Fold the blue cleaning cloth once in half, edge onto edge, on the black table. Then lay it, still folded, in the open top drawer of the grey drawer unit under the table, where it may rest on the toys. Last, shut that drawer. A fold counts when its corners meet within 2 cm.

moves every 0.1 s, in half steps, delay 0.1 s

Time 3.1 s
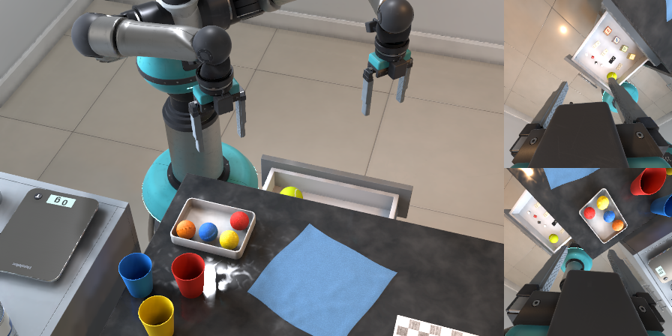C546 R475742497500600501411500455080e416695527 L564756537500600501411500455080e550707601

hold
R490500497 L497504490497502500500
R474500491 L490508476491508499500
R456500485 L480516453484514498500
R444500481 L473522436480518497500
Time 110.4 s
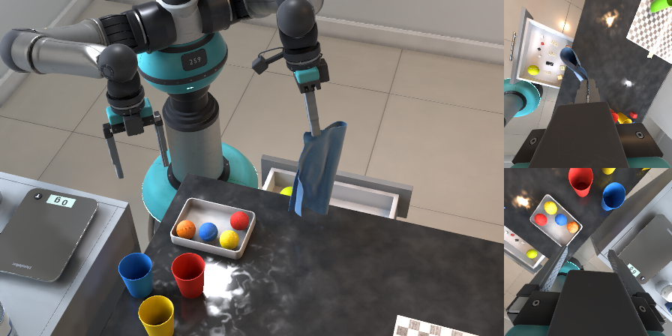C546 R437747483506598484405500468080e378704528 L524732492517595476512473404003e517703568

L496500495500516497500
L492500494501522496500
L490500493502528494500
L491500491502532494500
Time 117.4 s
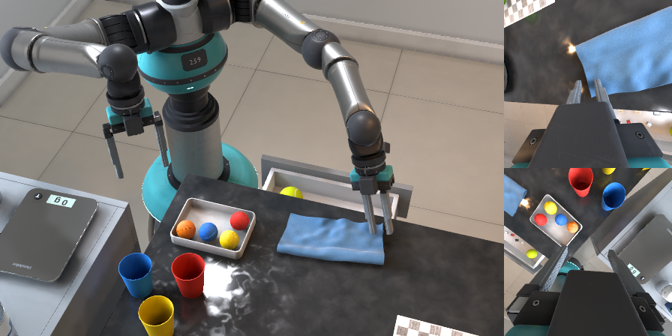C546 R437747483506598484405500468080e378703528 L560790476520589459410533529025e531737566

L489446502
L465460504505500504500
L437478508511498508503
L410490511516498512500
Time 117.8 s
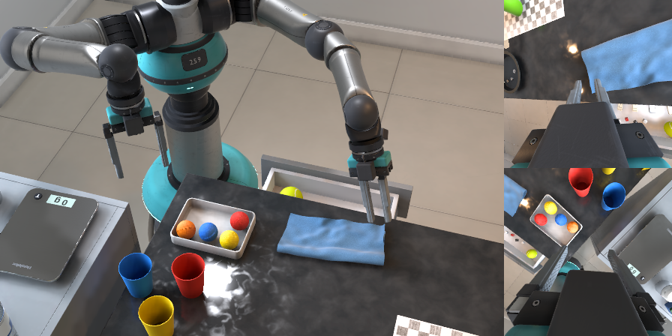C546 R437747483506598484405500468080e378703528 L556780476519589458410533529025e533731567

L401498514519498514500
L396502513523498517500e453488473
L401506514521498515500e452488470
L412508512516498512500
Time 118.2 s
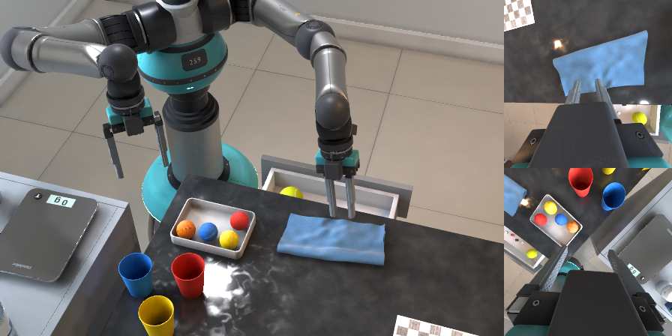C546 R437747483506598484405500468080e378703528 L536779479510595471407520531028e526729563

L426514510513498509500
L431518509511498508500
L434522506510500507500
L445520504508500506500
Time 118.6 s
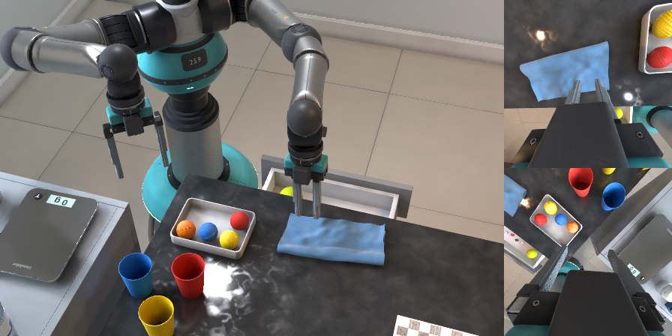C546 R437747483506599484405500468080e378703528 L518782481504598482405509531028e519729560

L458516504506500505500
L478508503
L493504502
hold
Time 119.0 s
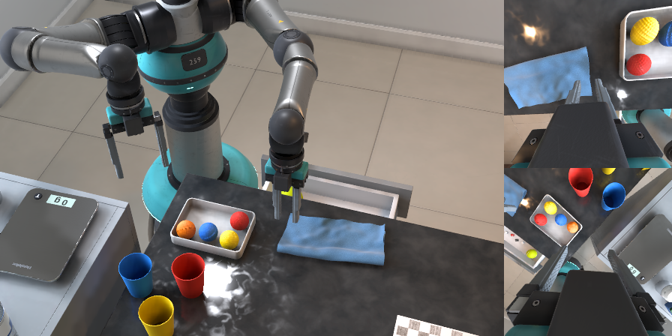C546 R437747483506598484405500468080e378703528 L509785482501599486405505531028e515731558

hold
R516506509494498498494
R534516518488498496481
R556526529480498493500
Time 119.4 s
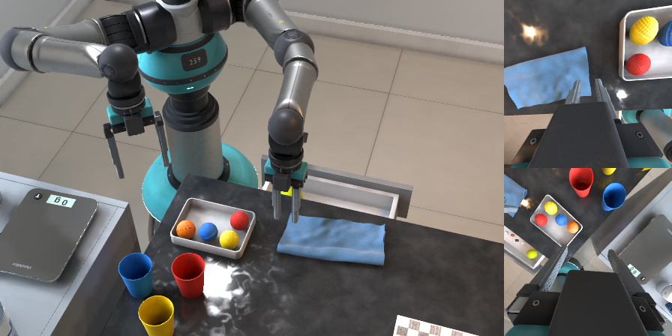C546 R438747484506598482405500467077e378703528 L509786482501599486405505531028e515731558

R572532538474498488478
R581536545469498488500e516488499
R586538545469498488479e532480496
R587538547469498488500e550478492
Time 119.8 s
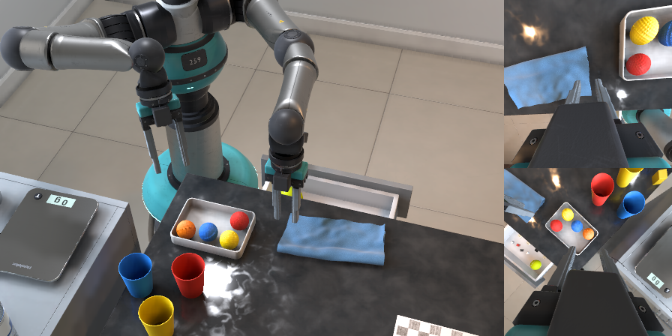C546 R452754491513593464406500466046e380702528 L509785482501599486405505531028e515731558

R589538548471496486479e566476491
R586538548471496486500
R586538545468498486477
R583536539468498486500
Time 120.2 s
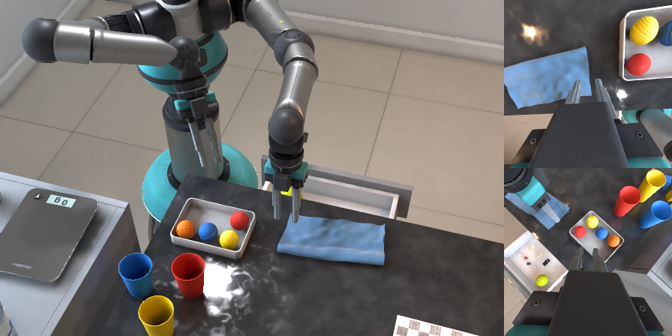C546 R471762501521580444407500464016e394697526 L509785482501599486405505531028e515731558

R579534528469498485500
R583542516472498487500
R589548503477498488500
R589552486478498489500
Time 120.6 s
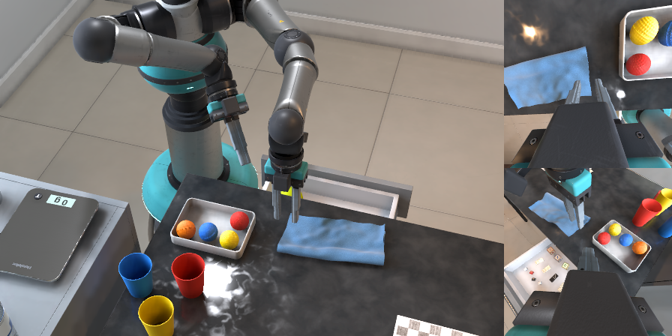C546 R490771507529563427407500463000e421698525 L509785482501599486405505531028e515731558

R585552475479498492500
R574548473480498493500
R560540472483498493500
R544534470
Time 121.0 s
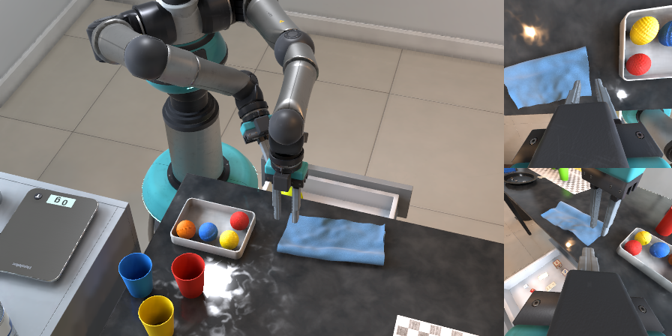C546 R508782503533548419408499462000e442711526 L509786482501599486405505531028e516731558

R532532469
R527528470498500499500
R522524474
R511514485
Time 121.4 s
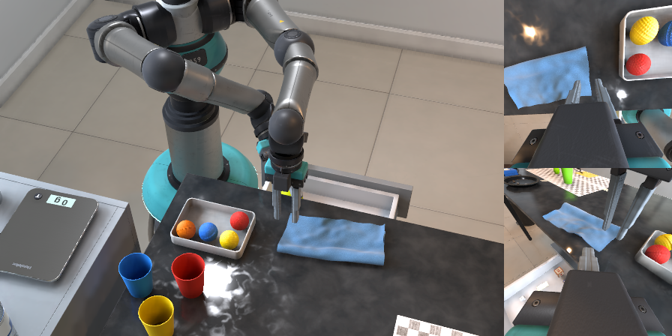C546 R516789497535544417408500461000e448719527 L509785482501599486405505531028e516731558

hold
hold
hold
R500500497
R499504494
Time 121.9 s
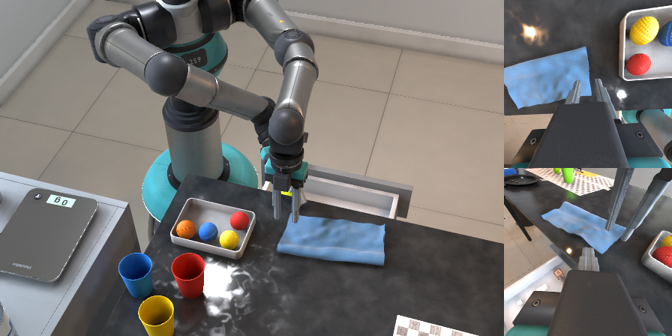C546 R518791495535544417408500461000e449721527 L509786482501599486405505531028e515731558

R497508490
R495510489
R497508488
R497506490
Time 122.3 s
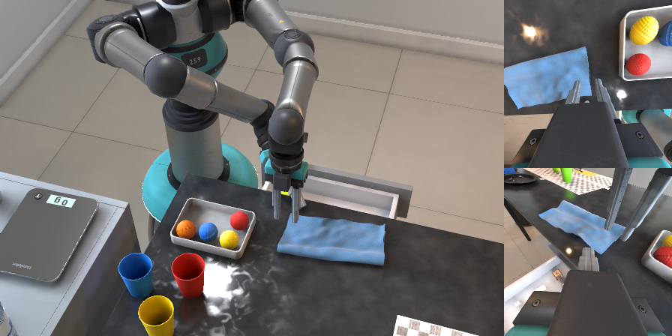C546 R517792493535544417408500461000e448722526 L509786482501599486405505531028e515731558

R497504488
R495504486
R495504484
R496504482
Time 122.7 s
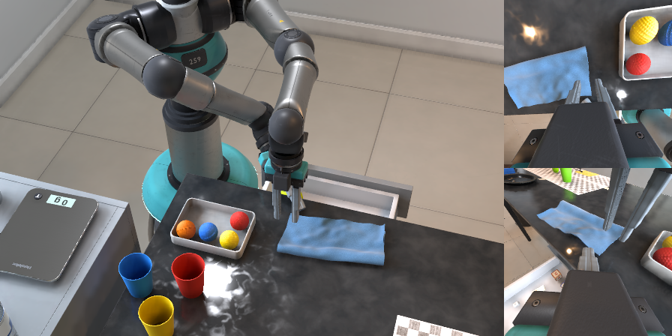C546 R517792492535544417408500461000e447722525 L509785482501599486405505531028e516731558

R497504480
R496502482
R496504482
R496504482
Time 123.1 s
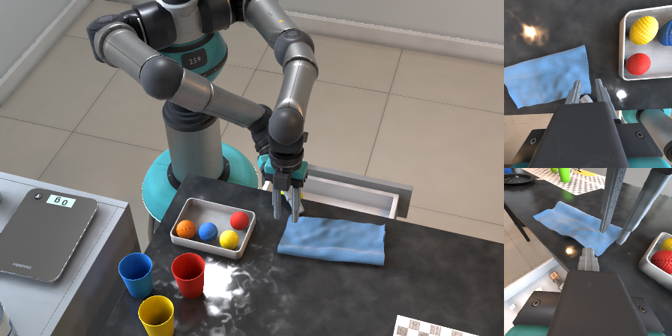C546 R516792490535544417408500461000e446721525 L509785482501599486405505531028e516731558

R496504485
R496504485
R497504490
R499504492
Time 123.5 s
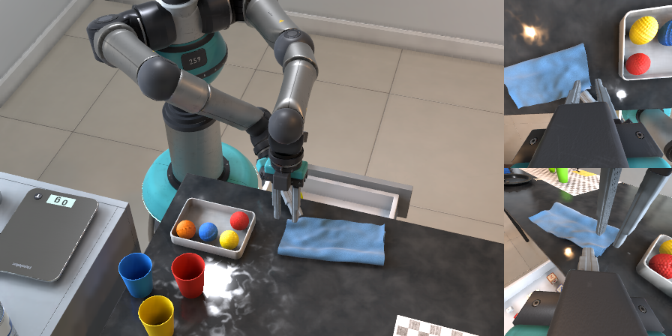C546 R515792487535544417408500461000e445721524 L509785482501599486405505531028e516731558

hold
hold
hold
hold
L493504510504498501500
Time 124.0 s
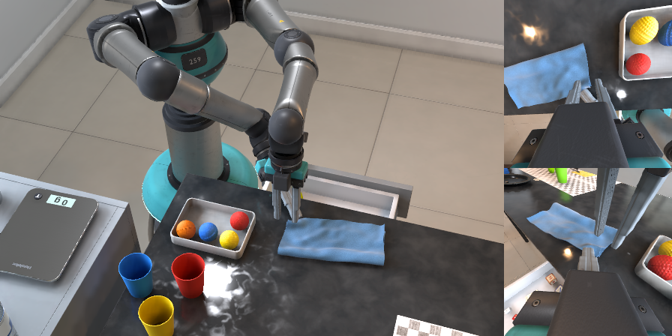C546 R514792486535544417408500461000e445721524 L509785482501599486405505531028e516731558

L486508519510498500500
L485514517510500500500
L489518509507500500500
L493518502
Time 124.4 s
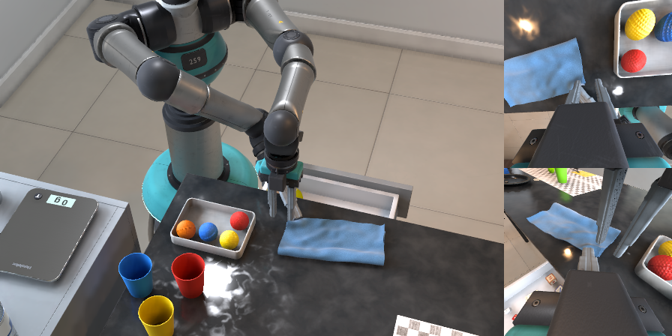C546 R514792486535544417408500461000e445722524 L507787485501600491405503531028e515731557

L496516495
L498514489
L497512488498500499500
L495512486496500499500
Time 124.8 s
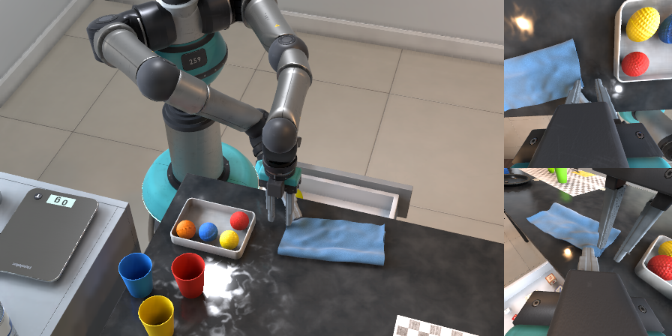C546 R514792486535544417408500462000e445722524 L506791484501600492405503531028e512733556

L498510486496500499500
L496508485494500498500
L493506482493500500500
L496504482493500500500
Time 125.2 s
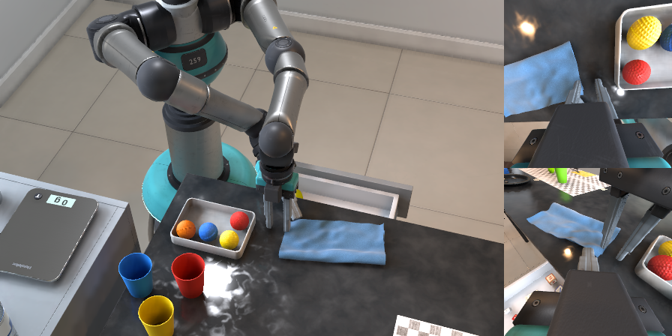C546 R514792486535544417408500461000e445722524 L505792481502599488405505531028e510734555

L495502484493500500500
L497502490
L501500496
hold
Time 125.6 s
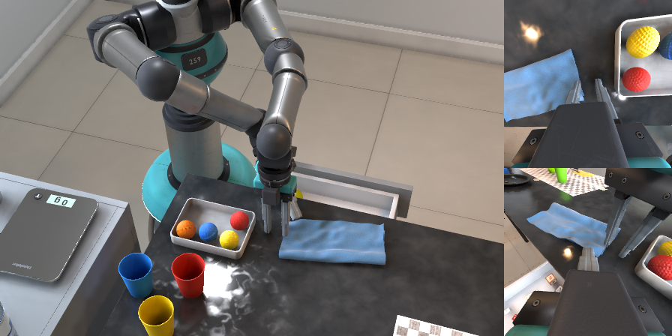C546 R514792486535544417408500462000e445722524 L504793479502599484405506530028e510735555

hold
hold
R501504496 L501488498
R500504493 L501476498
R498504489 L506472499
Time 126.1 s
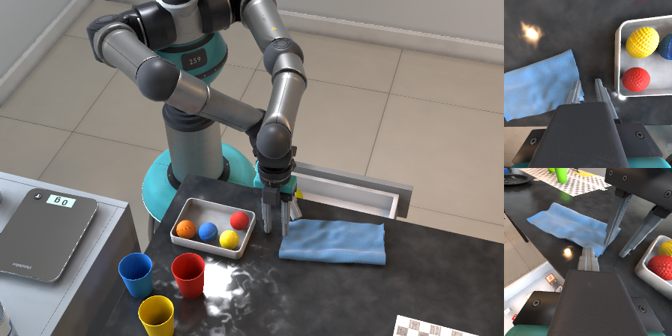C546 R514792486535544417408500461000e445722524 L504792479502599484405506530028e509734555

R496504485 L514474501
R496504482 L522482501497502500500
R496502482 L524492500
R497498483 L514498501497500500500
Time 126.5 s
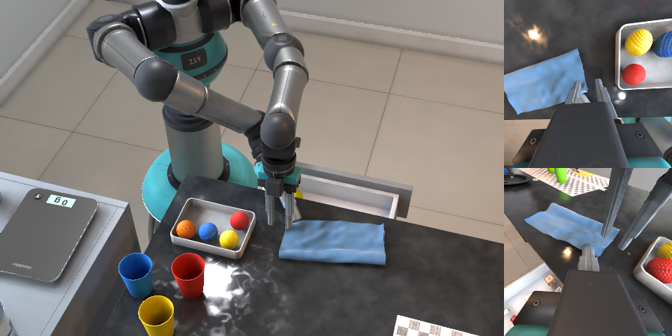C546 R514792485535544417408500461000e443721523 L507786479501599483405506531028e511732556

R498494489
R500492493
R499494492
R499500492
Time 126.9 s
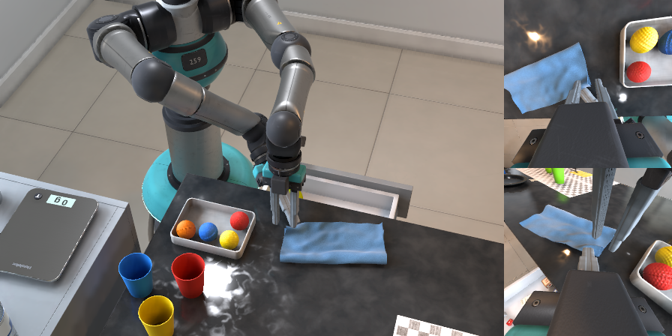C546 R513791482535544417408500461000e442721522 L508786479501598482405507531028e514732557

R499504494
R498506499 L500500500
R498506499
R500504500
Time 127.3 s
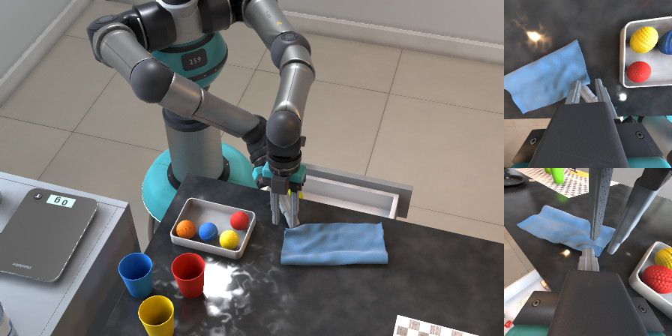C546 R513792480535544417408500461000e442721522 L508786479501598482405507531028e513731557

hold
hold
R500502500500502500500 L497502490496498502500
R500502500498506499500 L494504481489494505500
